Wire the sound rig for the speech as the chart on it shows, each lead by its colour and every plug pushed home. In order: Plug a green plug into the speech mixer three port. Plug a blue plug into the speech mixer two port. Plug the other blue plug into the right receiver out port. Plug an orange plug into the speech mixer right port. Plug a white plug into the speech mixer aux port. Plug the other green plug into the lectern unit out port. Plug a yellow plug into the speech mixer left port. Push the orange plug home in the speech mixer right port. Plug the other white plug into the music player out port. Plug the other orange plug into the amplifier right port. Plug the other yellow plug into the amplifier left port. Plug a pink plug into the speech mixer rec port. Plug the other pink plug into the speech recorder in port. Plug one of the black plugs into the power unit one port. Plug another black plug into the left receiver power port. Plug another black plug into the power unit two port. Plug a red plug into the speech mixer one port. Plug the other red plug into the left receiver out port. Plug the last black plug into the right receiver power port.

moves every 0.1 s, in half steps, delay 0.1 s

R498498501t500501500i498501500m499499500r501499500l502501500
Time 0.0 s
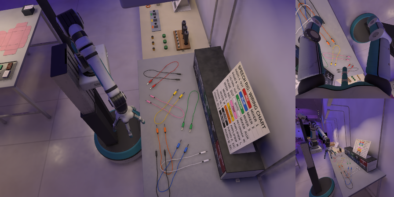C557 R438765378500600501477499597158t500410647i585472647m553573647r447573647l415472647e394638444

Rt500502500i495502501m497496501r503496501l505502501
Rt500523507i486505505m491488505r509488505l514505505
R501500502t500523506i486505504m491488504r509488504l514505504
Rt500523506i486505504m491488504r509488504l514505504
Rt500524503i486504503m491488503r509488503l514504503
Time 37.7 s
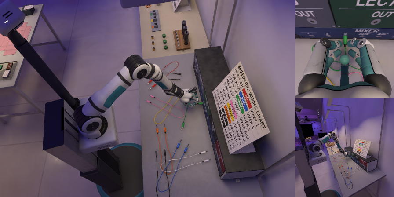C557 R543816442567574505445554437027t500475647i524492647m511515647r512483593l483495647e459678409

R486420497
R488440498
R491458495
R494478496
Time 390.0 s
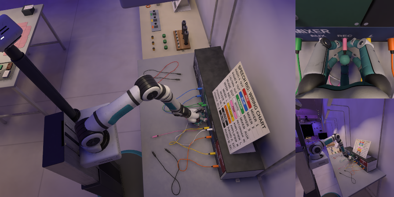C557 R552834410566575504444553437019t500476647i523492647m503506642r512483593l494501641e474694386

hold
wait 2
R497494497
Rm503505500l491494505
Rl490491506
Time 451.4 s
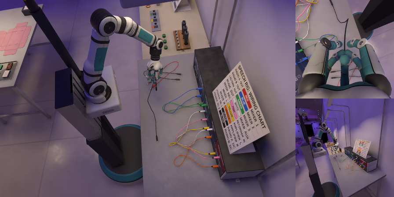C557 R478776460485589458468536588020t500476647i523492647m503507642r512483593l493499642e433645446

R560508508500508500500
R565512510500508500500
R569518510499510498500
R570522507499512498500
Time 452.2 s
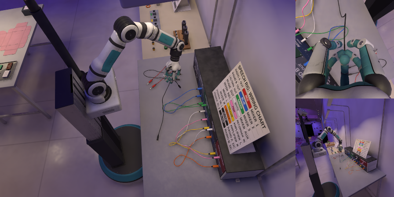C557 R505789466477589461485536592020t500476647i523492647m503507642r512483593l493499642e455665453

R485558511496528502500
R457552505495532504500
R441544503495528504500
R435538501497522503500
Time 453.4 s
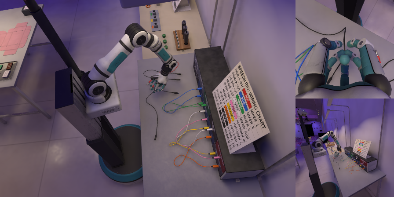C557 R471822469449580469525548584020t500476647i523492647m503507642r512483593l493499642e462682462

R464554496497512508500
R470546495497508508500
R476538495496506506500
R481530495498506505500
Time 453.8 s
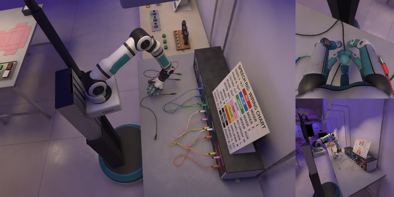C557 R464832469442576470528553580020t500476647i523492647m503507642r512483593l493499642e466692465

R486518497
R492510497501502502500
hold
R497500499
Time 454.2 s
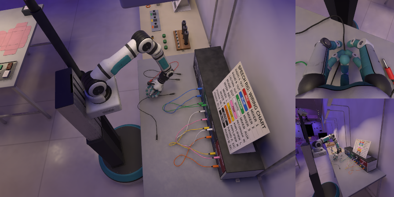C557 R462836469440575471529554580020t500476647i523492647m503507642r512483593l493499642e466695465

R497498499500500500500
hold
hold
hold
R499498498
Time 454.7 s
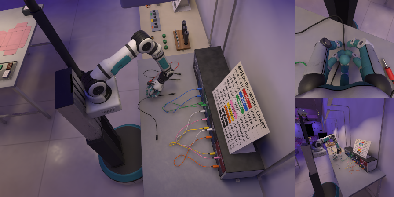C557 R462836469440575471529554579020t500476647i523492647m503507642r512483593l493499642e466695465

hold
hold
R499498498m504505503l496499503
Rm507507504l491496504
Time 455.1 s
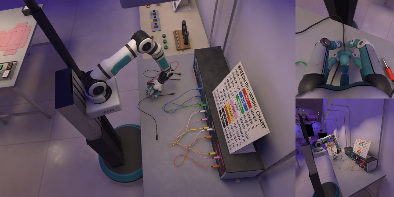C557 R462835469440575471529554579020t500476647i523492647m504507643r512483593l493499642e466695465

Rm507507504l490495504
hold
Rl496498502
hold
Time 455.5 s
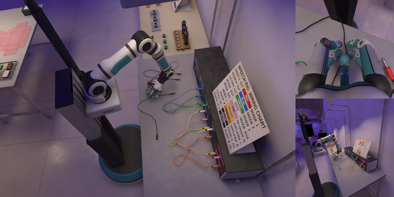C557 R462835469440575471529554579026t500476647i523492647m510514646r512483593l483495646e466695465

hold
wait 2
R499490498
R500480500
R500464500
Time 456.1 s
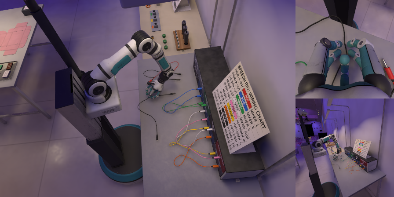C557 R462834469440575471529554579026t500476647i523492647m510514647r512483593l483495647e466694465

R502450504500498500500
R511442521500486500500
R521444539500470500500
R526460552500454500500
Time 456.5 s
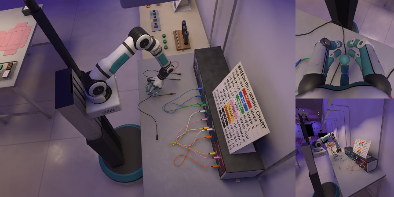C557 R464823472443575467523553582026t500476647i523492647m510514647r512483593l483495647e461686467

R528478556500444500500
R525490550498438501500
R523494545500434500500
R522494543500434500500
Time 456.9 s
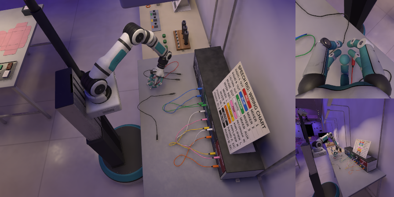C557 R471819483459575448491554584026t500476647i523492647m510514647r512483593l483495647e455688476

R523492545500434500500
R524494546500434500500
R524496546501434497500
R521498545501434497500
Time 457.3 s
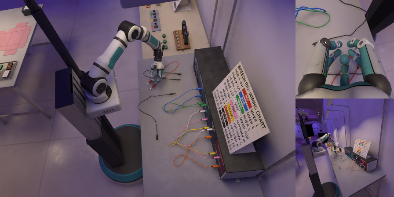C557 R478818494493574434446553565026t500476647i523492647m510514647r512483593l483495647e444691487

R521496545500434500500
R522496543500434500500
R522496543502434499500
R522498543502434499500
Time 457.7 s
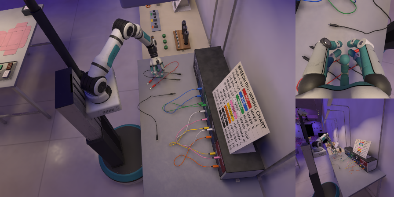C557 R484818504522574437423553536026t500476647i523492647m510514647r512483593l483495647e438690490

R522498543502434499500
R523498540502434499500
R527498539502436499500
R530502541502438499500
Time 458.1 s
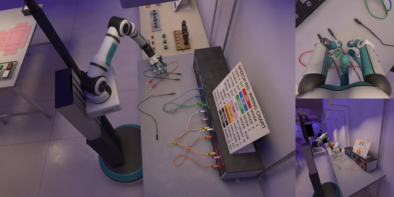C557 R490818514550575456415553494026t500476647i523492647m510514647r512483593l483495647e433686491

R534508544502442499500
R534520535502456499500
R532530524502472499500
R524534510502486499500
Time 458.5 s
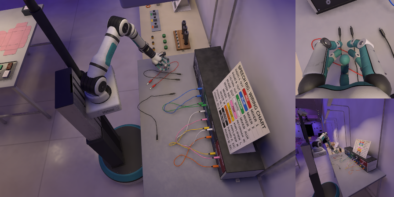C557 R498820525563575481425553460026t500476647i523492647m510514647r512483593l483495647e433686491

R514530498
R507518495
hold
hold
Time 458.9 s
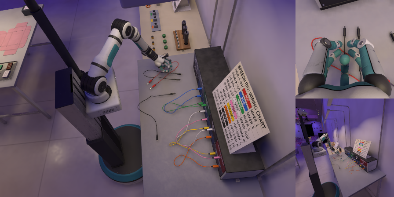C557 R502827527565575485428553456026t500476647i523492647m510514647r512483593l483495647e436691492

hold
R514502492
R530510489
R550520485
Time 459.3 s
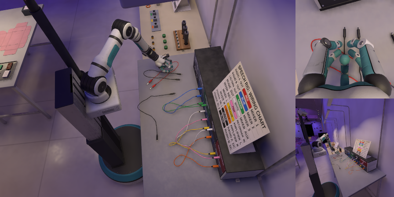C557 R505828526565575485428553456026t500476647i523492647m510514647r512483593l483495647e438693491

R561524485
R550528485
R532528489
R514528496
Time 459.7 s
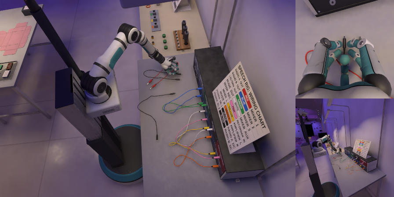C557 R516835523564575485427553456026t500476647i523492647m510514647r512483593l483495647e445700489

R504524498
R499520498
R499514498
R498508496
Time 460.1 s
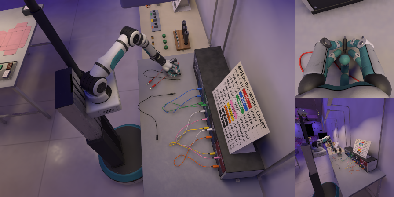C557 R517840523565575485428554456026t500476647i523492647m511513646r512483593l484494646e446705490

R498506496500502500500m500502500l498501500
Rm499504501l496502501
Rm499507502l494503502
Rm497509503l491504503
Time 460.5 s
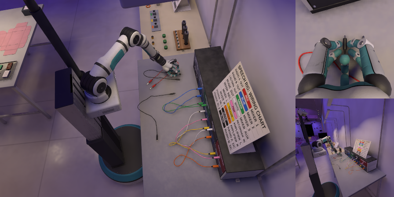C557 R517840523565575484428554457026t500476647i523492647m511513646r512483593l485493645e446706490

Rm497511503l489506503
Rm491499500l504507500
Rm490492493l510506495
hold
Rm495496496l504503497
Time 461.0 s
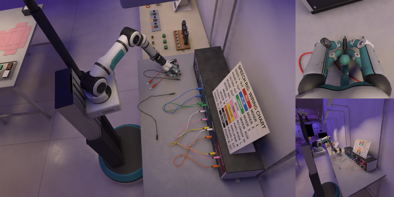C557 R517840523565575484427554457021t500476647i523492647m505509643r512483593l490497644e446706490

Rm497500499l497503501
Rm496499499l496503502
Rm496499498l495503502
Rl495502502
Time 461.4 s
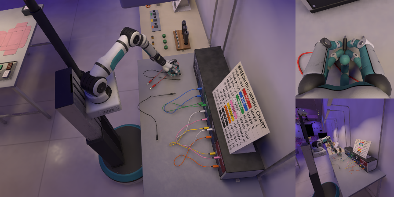C557 R517840523565575484427554457021t500476647i523492647m505509643r512483593l490497644e446706490

Rl494502503
Rl494502503
Rm498498499l493501504
Rl492501504
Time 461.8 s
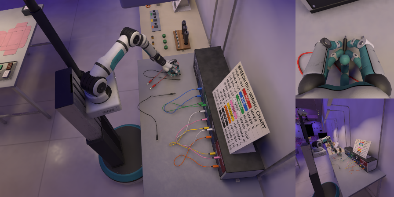C557 R517840523565575484427554457021t500476647i523492647m504509642r512483593l489497644e446706490

Rl491501504
Rm499499499l490500504
Rl489500505
R499500498m500499500l489500505
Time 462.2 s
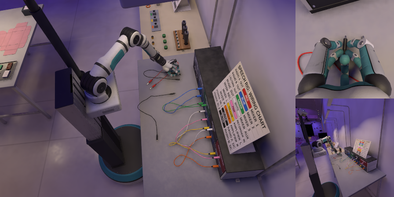C557 R517840523565575484427554457021t500476647i523492647m504509643r512483593l489496644e446706490

R499498498m501500501l488499505
R499496498m501501501l488499505
Rm490492491l507505496
Rm490492491
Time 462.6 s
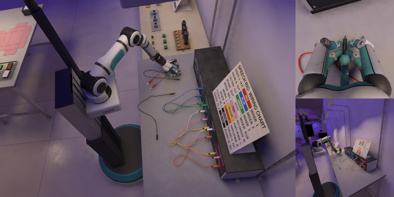C557 R517840523565575484427554457020t500476647i523492647m504508642r512483593l486495645e446706490

R498498496l508506495
R498494496l506505497
R498490496m493494493l505505497
R497486499
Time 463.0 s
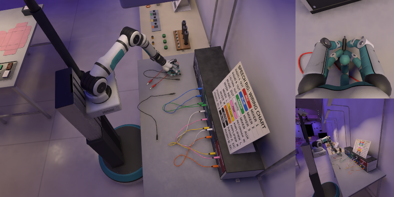C557 R517839523564575484427553457019t500476647i523492647m501506640r512483593l488497645e446705490

R497478499
R498464496500496500500m494493493
R502444495500492500500
R514440492500482500500
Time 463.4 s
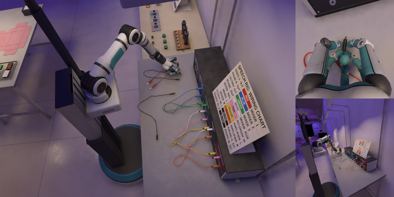C557 R517832523565575486429553455019t500476647i523492647m500507640r512483593l488496645e445697488

R540464487500466500500
R560498488500460500500
R569524493500472500500
R565530499500484500500
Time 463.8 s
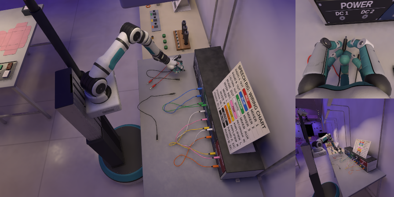C557 R527829522566575501441553440019t500476647i523492647m499507640r512483593l488496645e450693483

R554518504
R536504502502498499500
R515498500
hold
